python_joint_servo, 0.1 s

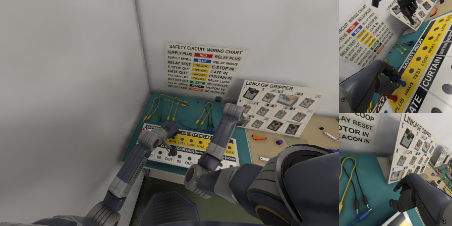R joints -28 23 65 100 -37 -75 31, 435 -433 104, 8 3 -100, 30 -95 0, 13, tips 14 27 125, 15 66 125, 7 44 74, -10 40 66, -22 39 59. L joints -14 10 -25 93 10 -54 -14, 435 -97 79, 19 -11 -97, -61 76 -21, 0, tips 14 -41 124, 27 -59 127, 6 -50 124, -10 -43 56, -22 -42 51. Torso joints 703. Base. Head -11 52. Camera 107 -15 707, 61 -12 -78, -19 -98 0
right.servo_j([-0.493, 0.406, 1.131, 1.751, -0.645, -1.307, 0.546])
right.gripper.move(0.013)
right.move_thumb(0.014, 0.027, 0.125)
right.move_index(0.015, 0.066, 0.125)
right.move_middle(0.007, 0.044, 0.074)
right.move_ring(-0.010, 0.040, 0.066)
right.move_little(-0.022, 0.039, 0.059)
left.servo_j([-0.252, 0.176, -0.437, 1.631, 0.177, -0.935, -0.238])
left.gripper.move(0.000)
left.move_thumb(0.014, -0.041, 0.124)
left.move_index(0.027, -0.059, 0.127)
left.move_middle(0.006, -0.050, 0.124)
left.move_ring(-0.010, -0.043, 0.056)
left.move_little(-0.022, -0.042, 0.051)
torso.move(0.703)
base.move(0.000, 0.000, 0.000)
head.move(-0.192, 0.899)

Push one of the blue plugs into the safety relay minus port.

right.servo_j([-0.478, 0.391, 1.125, 1.770, -0.582, -1.305, 0.466])
right.move_thumb(0.015, 0.027, 0.125)
right.move_ring(-0.010, 0.040, 0.065)
right.move_little(-0.021, 0.040, 0.060)
left.servo_j([-0.251, 0.171, -0.437, 1.626, 0.175, -0.929, -0.241])
left.move_thumb(0.017, -0.057, 0.118)
left.move_index(0.022, -0.045, 0.122)
left.move_middle(0.006, -0.045, 0.122)
head.move(-0.190, 0.898)
